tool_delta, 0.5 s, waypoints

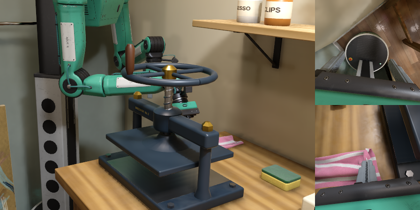R 127 455 1210, 31 79 -53, -83 -4 -56, 2. L -8 401 1607, 0 100 0, -21 0 -98, 110. Camera 1306, 1 27 96, 100 -3 0

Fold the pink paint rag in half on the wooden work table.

R475502502499507499524 L500500500
